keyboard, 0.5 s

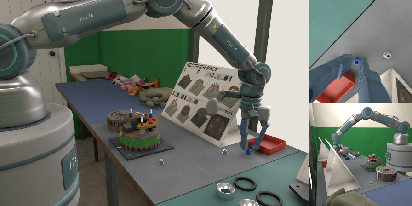R 314 368 766, 0 100 0, -86 0 51, 20. Camera 399, 0 27 96, 100 0 0

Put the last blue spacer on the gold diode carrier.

> f12
